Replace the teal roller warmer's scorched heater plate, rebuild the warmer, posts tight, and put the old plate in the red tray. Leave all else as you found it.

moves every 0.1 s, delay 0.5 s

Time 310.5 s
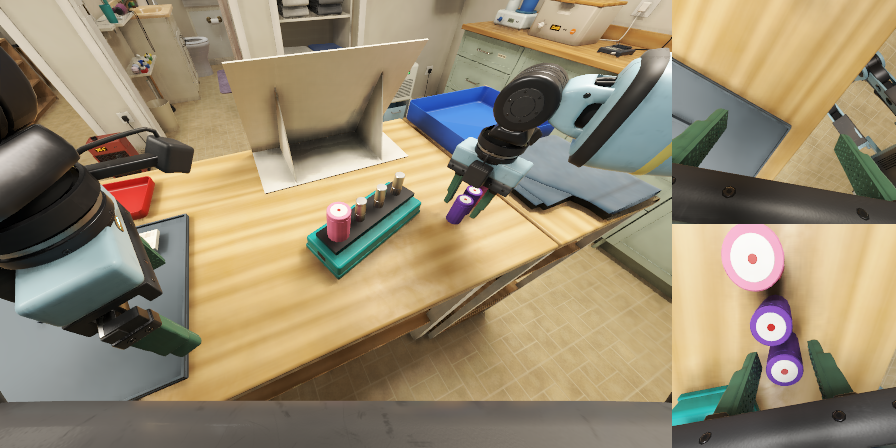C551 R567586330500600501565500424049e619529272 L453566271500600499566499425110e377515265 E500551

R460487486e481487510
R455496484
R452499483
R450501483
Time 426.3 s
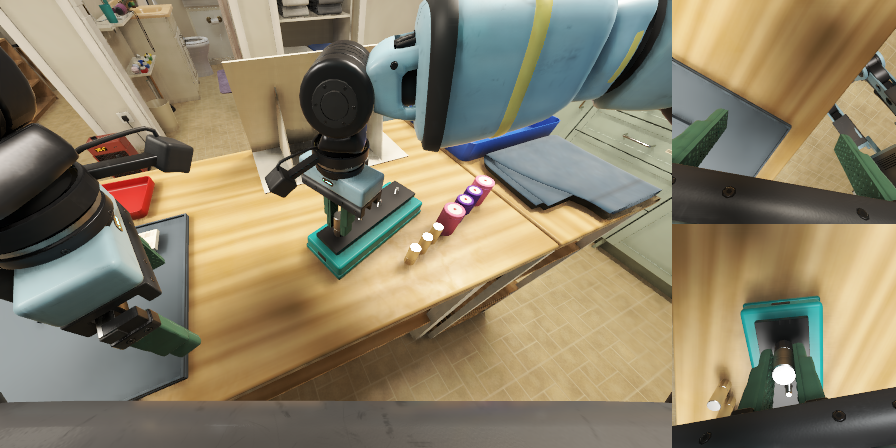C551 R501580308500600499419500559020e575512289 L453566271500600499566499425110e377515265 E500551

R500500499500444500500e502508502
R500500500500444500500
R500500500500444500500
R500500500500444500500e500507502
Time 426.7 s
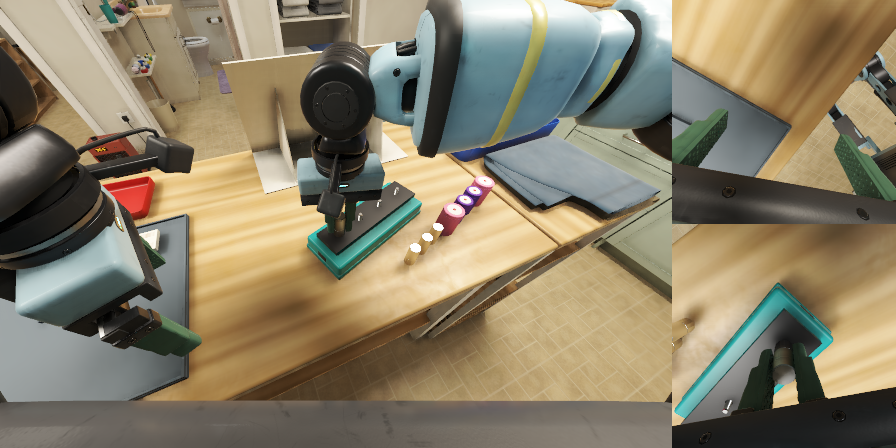C551 R502580308500600499402500480020e576517290 L453566271500600499566499425110e377515265 E500551

R500500500500443500500
R500500500500443500500
R500500500500444500500e501509502
R500500500500444500500
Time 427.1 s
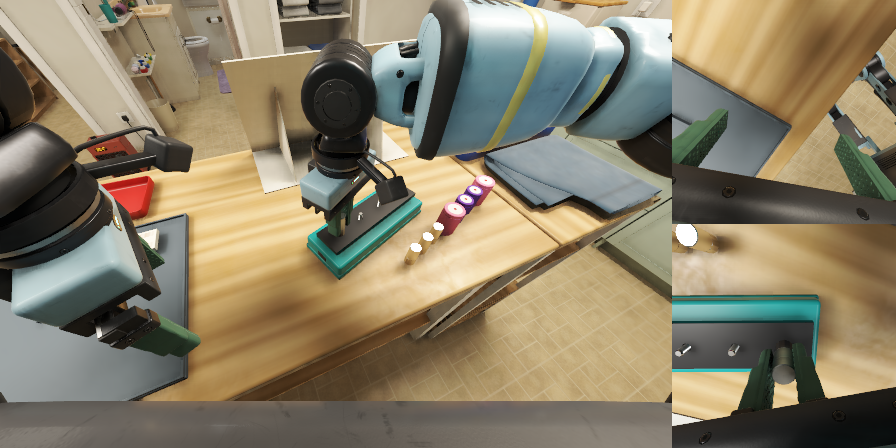C551 R502580308501600500449500414020e577521291 L453565271500600499566499425110e377515265 E500551

R500500500500444500500e501506501
R500500500500444500500
R500500500500444500500e501506501
R500500500500443500500
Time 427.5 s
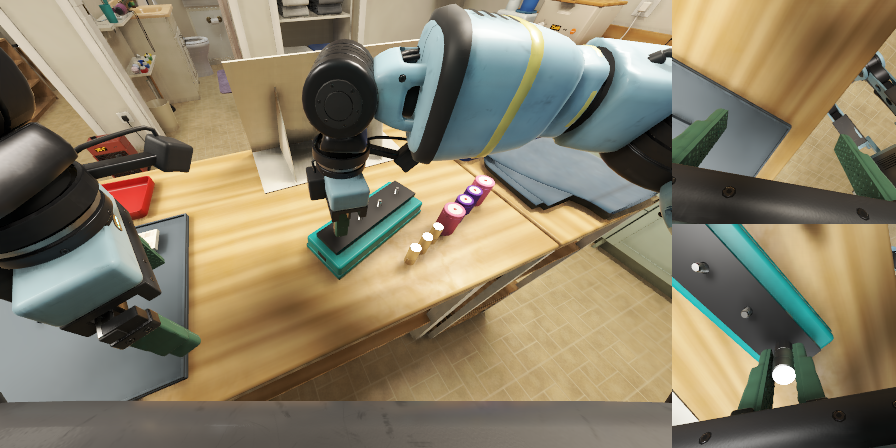C551 R502580309501600500530500404020e577525292 L453565271500600499566499425110e377515265 E500551

R500500500500443500500e501506501
R500500500500444500500
R500500500500444500500
R500500500500447500500e499505501
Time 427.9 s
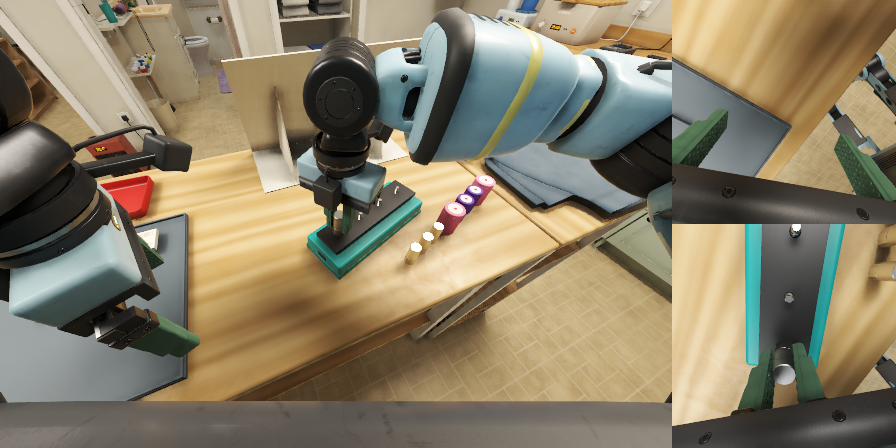C551 R502579309500600501594500467020e577529293 L453565271500600499566499425110e377514265 E500551

R500500500500467500500
R500500500500488500500
hold
hold
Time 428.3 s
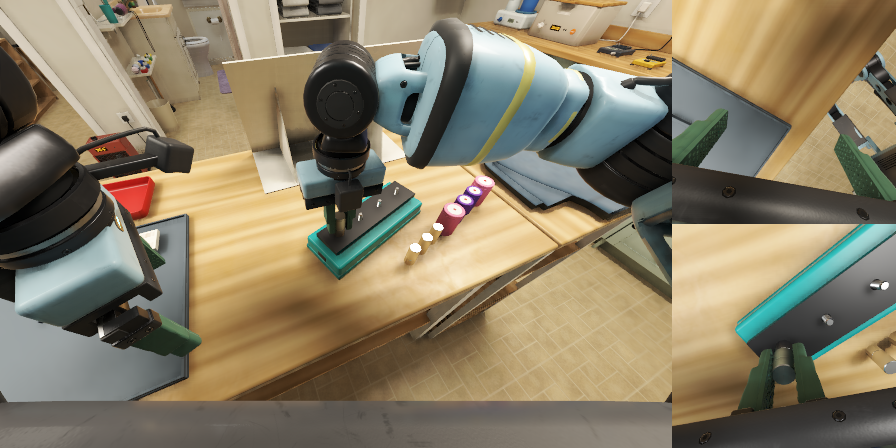C551 R501580309500600501592500538020e577531294 L453566271500600499566499425110e377515265 E500551

R501500500500500500515
R501500500500500500510
R500500500
hold
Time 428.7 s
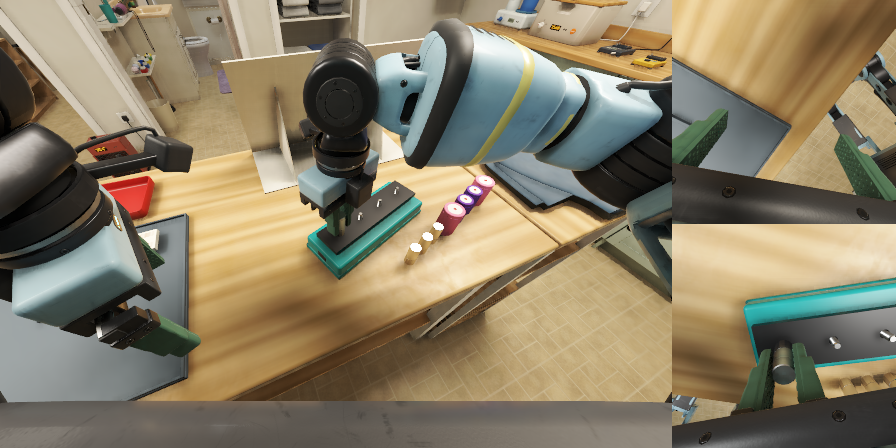C551 R501580309499600500570500571020e577532294 L453565271500600499566499425110e377515265 E500551

hold
hold
R500500500500504500500
R500500500500523500500
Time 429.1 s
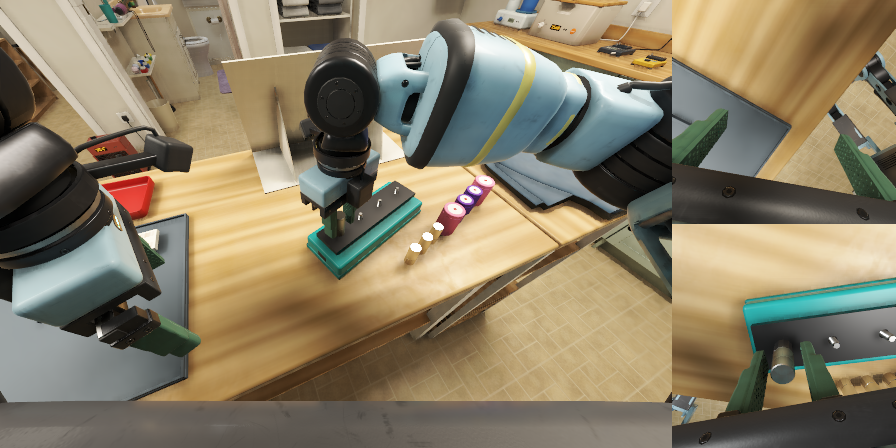C551 R501580309499600500570500571035e577532294 L453565271500600499566499425110e377515265 E500551

R500500500500544500500e501494500
R500500500500554500500
R500500500500556500500e499493499
R500500500500556500500
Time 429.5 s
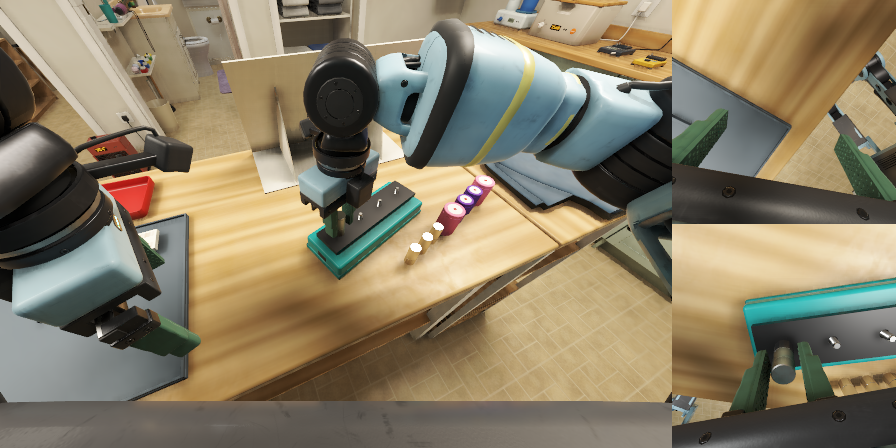C551 R501580309500600500572500570030e577532294 L453565271500600499566499425110e377515265 E500551

R500500501500556500500e499493499
R500501500500557500500
R500500500500557500500e500490498
R500500500500556500500
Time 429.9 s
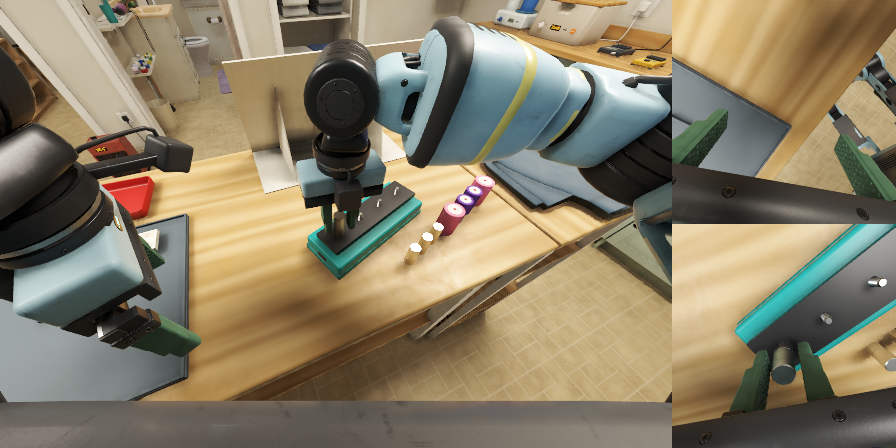C551 R502580309500600501599500516030e577531294 L453566271500600499566499425110e377515265 E500551

R500499500500556500500
R500500500500556500500e499491498
R500500500500556500500
R500500500500556500500
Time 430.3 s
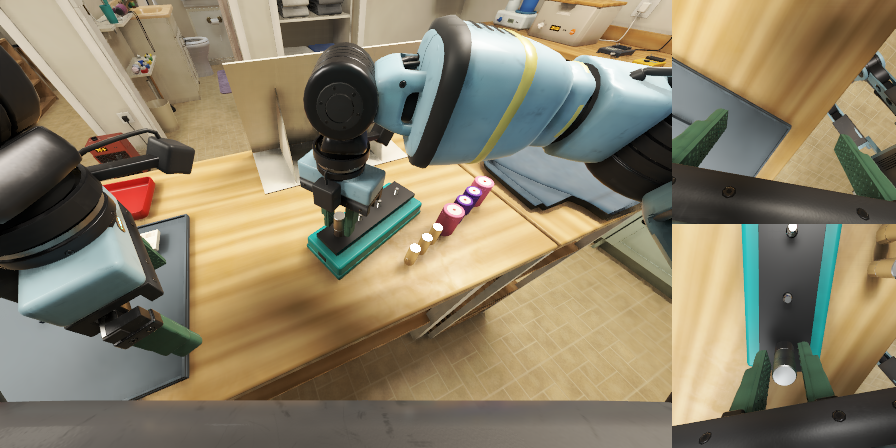C551 R502580309500600501571500429030e577528293 L453566271500600499566499425110e377515265 E500551

R500500500500556500500e498491498
R500500500500557500500
R499499499500556500500
R500500499500556500500e498490497
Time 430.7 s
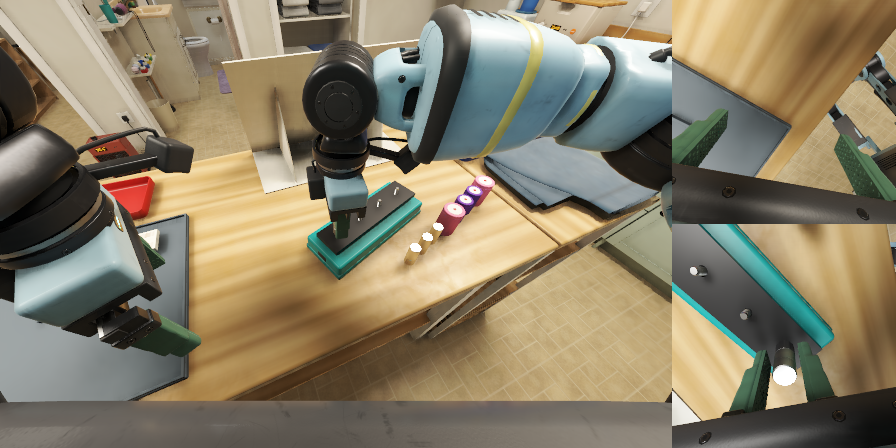C551 R502580309501600500496500400030e577524292 L453566271500600499566499425110e377515265 E500551

R500500500500556500500
R500500500500556501500e500488496
R500500500500556501500
R500500500500557500500
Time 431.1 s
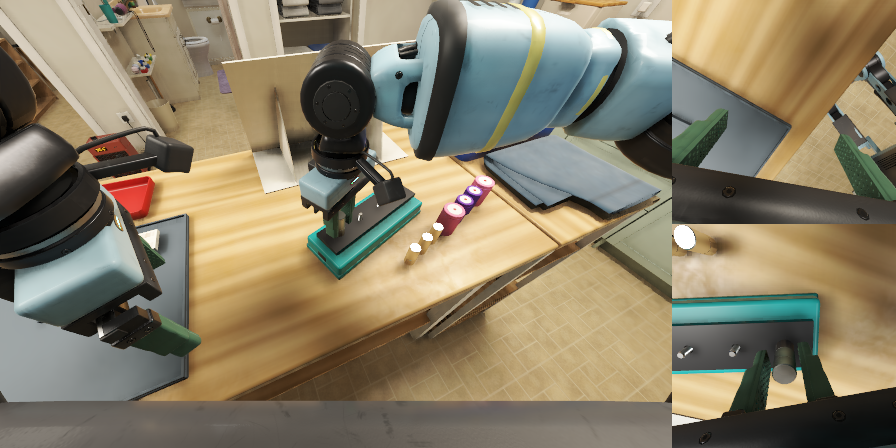C551 R502580308501600500430501429030e576521292 L453566271500600499566499425110e377515265 E500551

R500500500500557500500e497488496
R500499500500556500500
R500500500500552500500e497487495
R500501500500533500500
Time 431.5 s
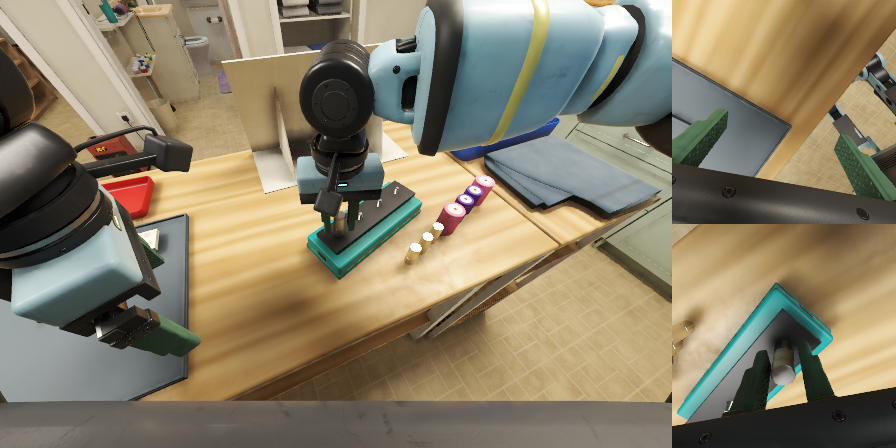C551 R501580308500600500401500514030e576515290 L453565271500600499566499425110e377515265 E500551

R500500500500512500500
R500500500
R500500500500500500486
hold
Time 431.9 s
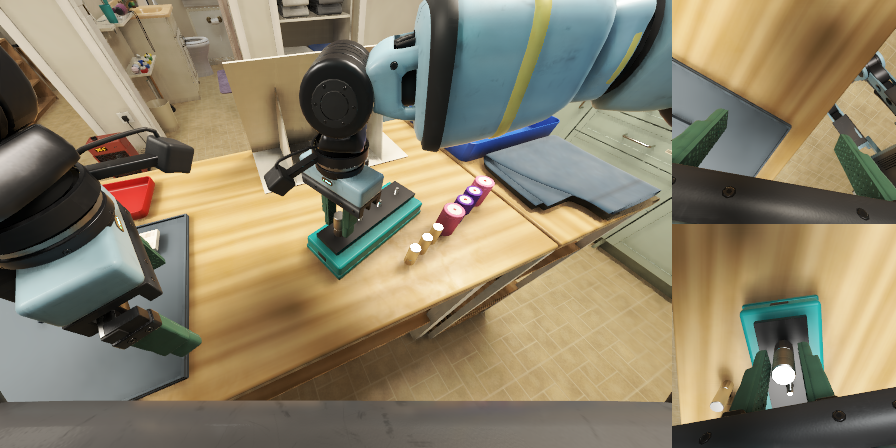C551 R501580309500600499442500582030e574511288 L453566271500600499566499425110e377515265 E500551

hold
hold
R500500500500496500500
R500499500500477500494
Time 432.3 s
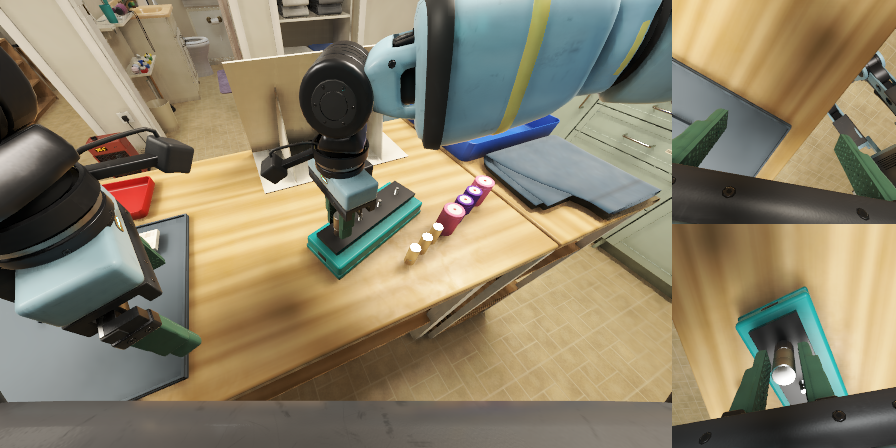C551 R501580309500600499452500588025e574510288 L453566271500600499566499425110e377515265 E500551

R500499500500456500500e504511504
R500499500500446500500e503511504
R500499500500444500500
R500499500500443500500e504510503
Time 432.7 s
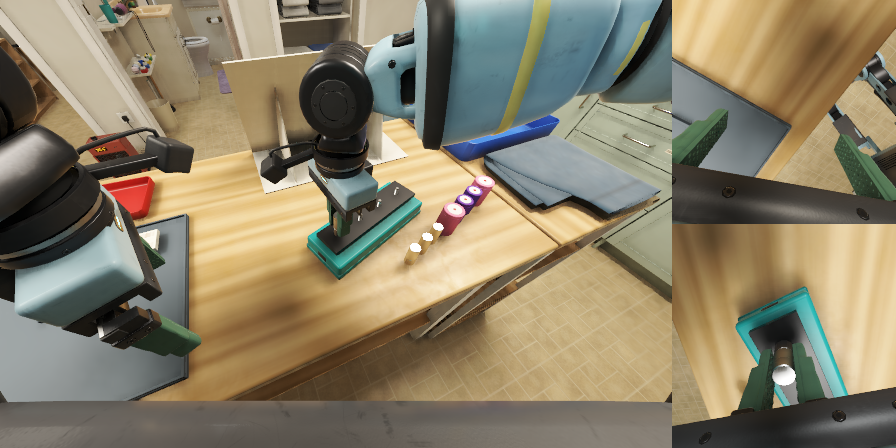C551 R501580309500600500450500586019e574510288 L453566271500600499566499425110e377515265 E500551

R500499500500443500500
R500499500500444500500
R500499500500444500500e502510503
R500499500500444500500
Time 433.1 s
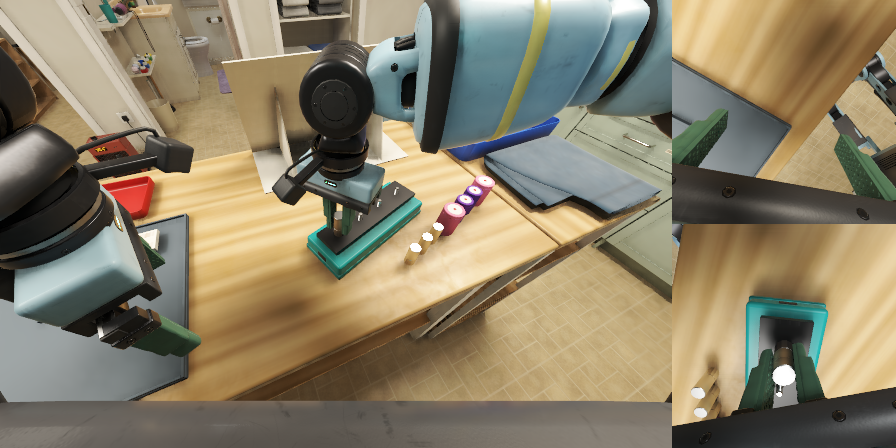C551 R501580308500600500405500531019e575515290 L453566271500600499566499425110e377515265 E500551

R500499500500444500500e501507502
R500499500500444500500
R500500500500443500500
R500499500500443500500e500508502
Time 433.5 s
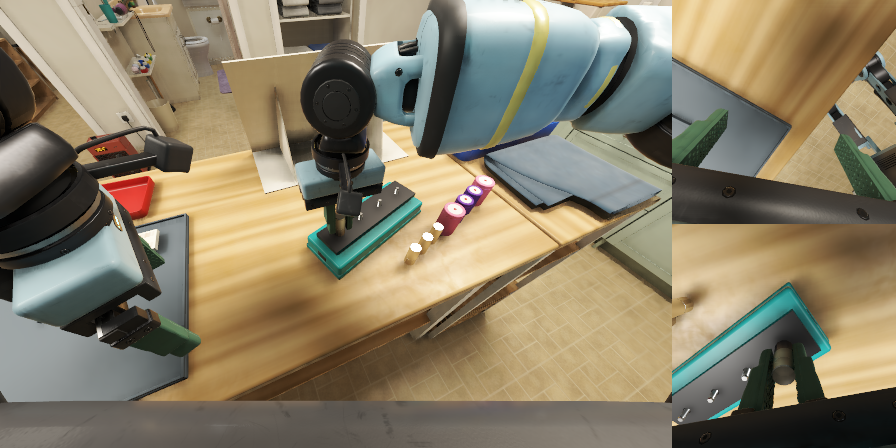C551 R502580308500600500408500460019e576519291 L453565271500600499566499425110e377515265 E500551

R500499500500444500500
R500499500500444500500e501505501
R500499500500444500500
R500499500500444500500
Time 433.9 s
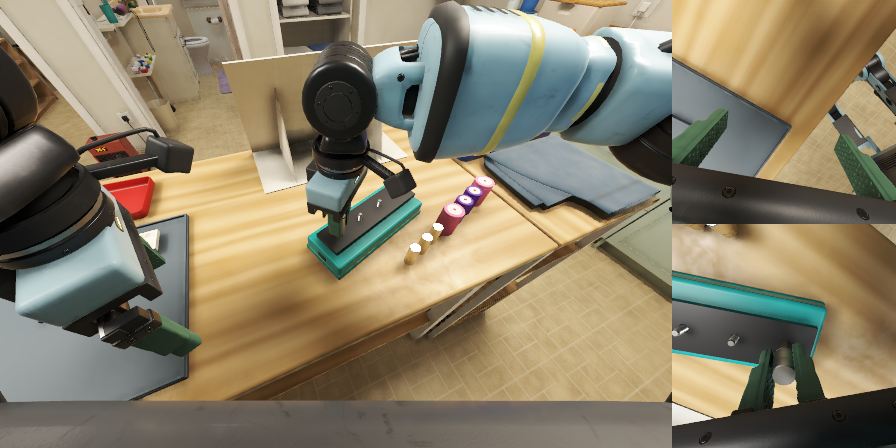C551 R502580308500600500468500405019e577523292 L453566271500600499566499425110e377515265 E500551

R500499500500444500500e500506501
R500499500500443500500
R500499500500443500500
R500499500500444500500e500505501
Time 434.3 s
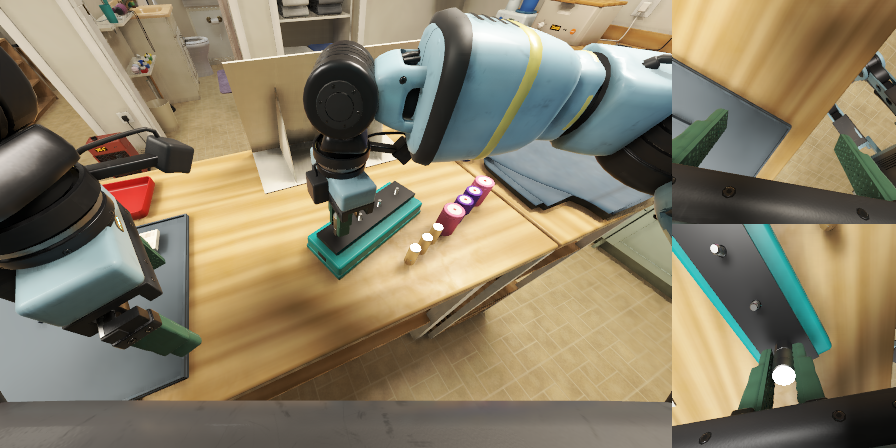C551 R502580309500600500557500418019e577527293 L453566271500600499566499425110e377515265 E500551

R500500500500444500500
R500500500500443500500e499505501
R500500499500447500500
R500498499500467500500
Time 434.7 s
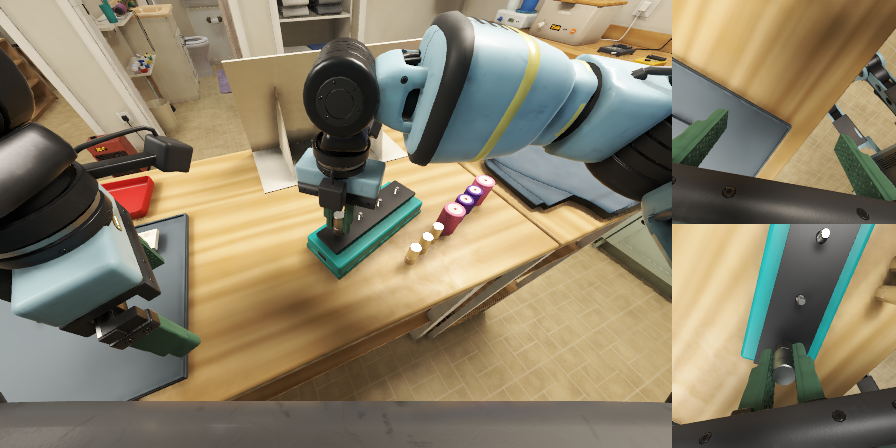C551 R502579309500600500597500477019e577529293 L453565271500600499566499425110e377515265 E500551

R500497500500488500500
hold
R500499500
hold
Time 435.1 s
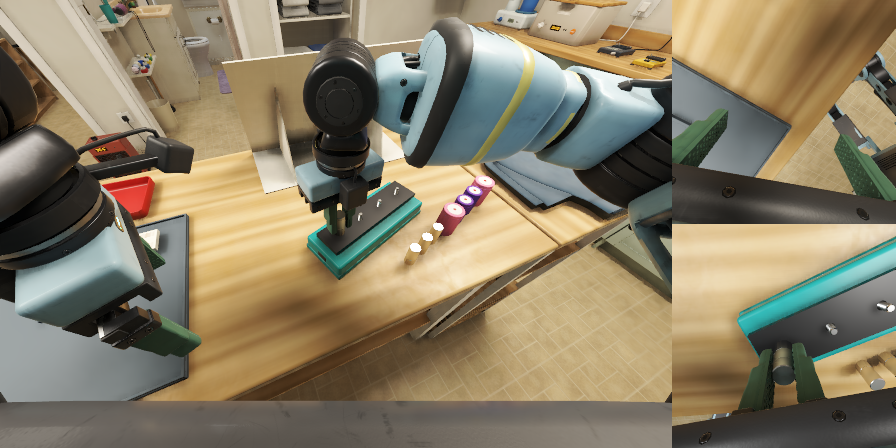C551 R501579309500600500583500556019e577532294 L453566271500600499566499425110e377515265 E500551

hold
R500496500
R500492500
R503488498500503500500
R508487496500509500500e507490497
R518491492500521500500e520489494
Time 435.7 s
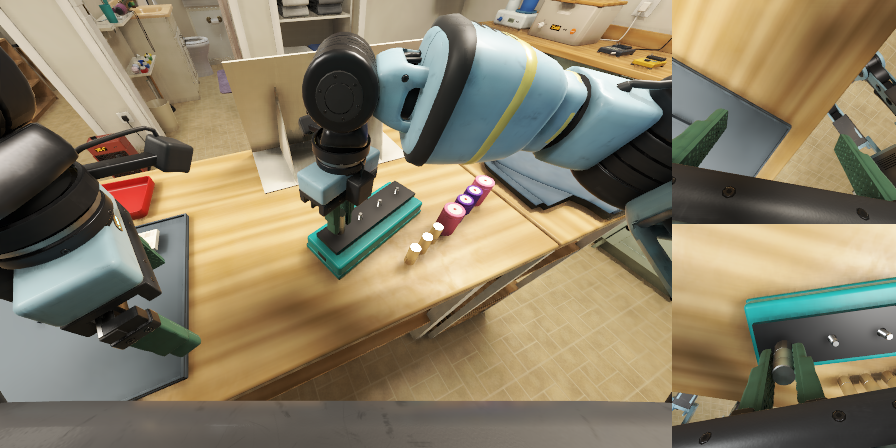C551 R501578309500600500570500571019e577532294 L453566271500600499566499425110e377515265 E500551

R528497488500533500500
R533500486500538500500
R533502486500539500500
R530505487499539500500e530498488
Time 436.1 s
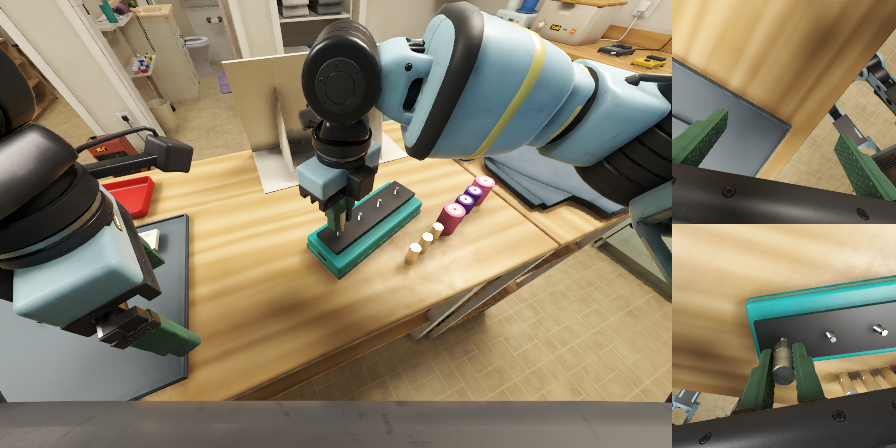C551 R502575309500600500571500570019e577531294 L453566271500600499566499425110e377515265 E500551

R527509488499539500500e527499488
R522515490500540500500e522503490
R518521493500540500500e517505492
R513528495499539500500e512509495
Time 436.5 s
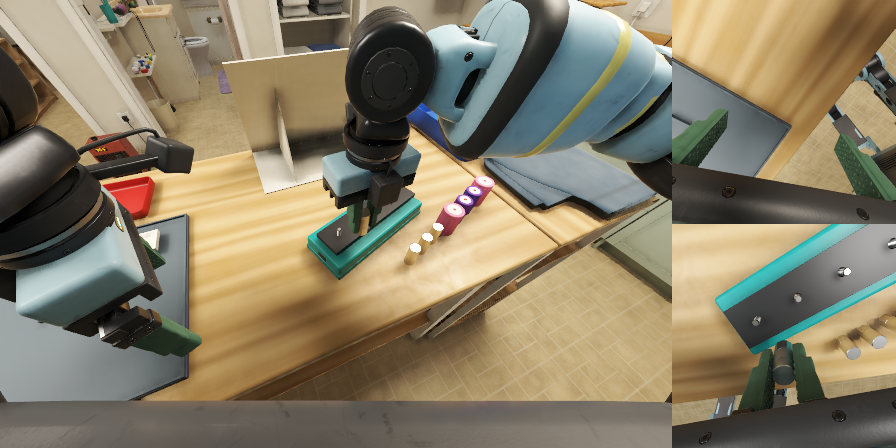C551 R514574304499600501596500528019e592528289 L453566271500600499566499425110e377515265 E500551

R509532497500538500500e509513498
R506530497500531500500e504513499
R504523498500521500500e504508499
R502517499500511500500e501506500
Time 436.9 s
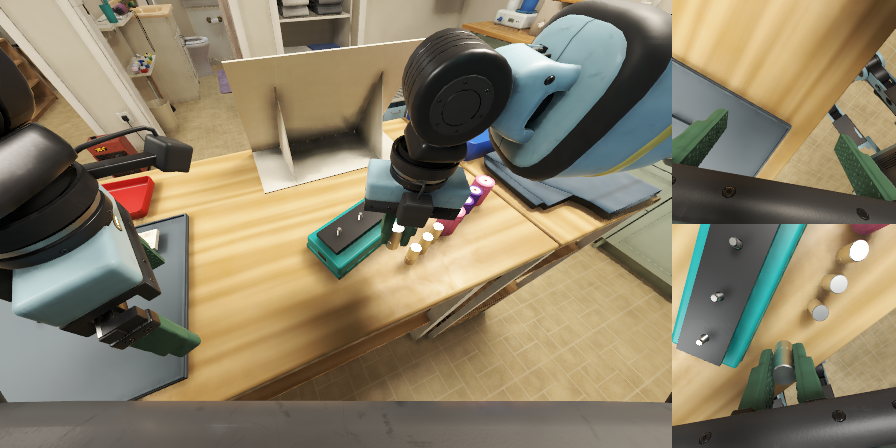C551 R524577299500600501597501477019e600528285 L453565271500600499566499425110e377515265 E500551

R500511500e499506501
R500505500
R500502500
hold
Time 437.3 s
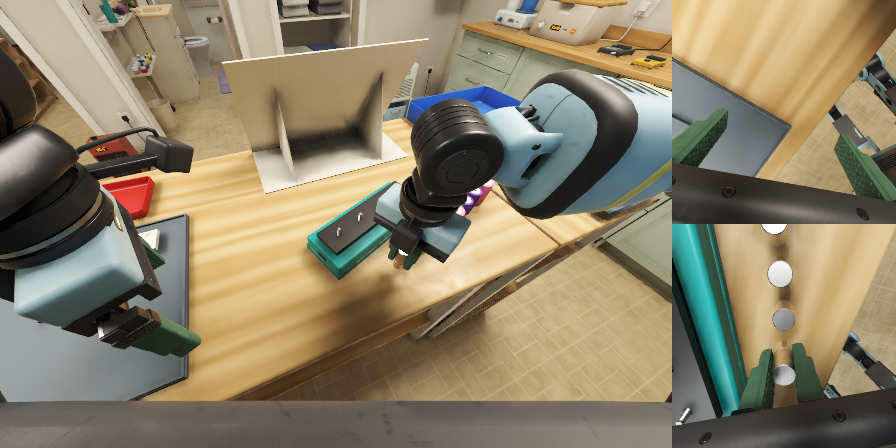C551 R529590297500600501572500431019e605533284 L453566271500600499566499425110e377515265 E500551

hold
R500500500500500500517
hold
hold
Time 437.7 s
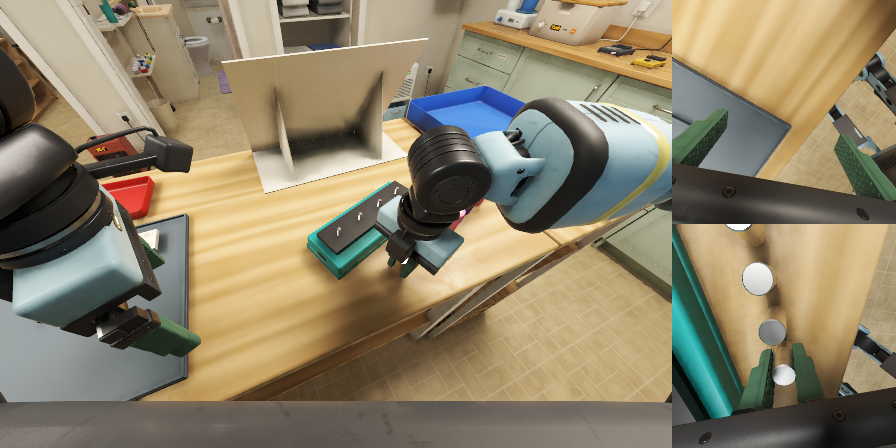C551 R529595297500600501565500424019e605535284 L453565271500600499566499425110e377515265 E500551

hold
R500497500
R500490500
R500480500500500500504
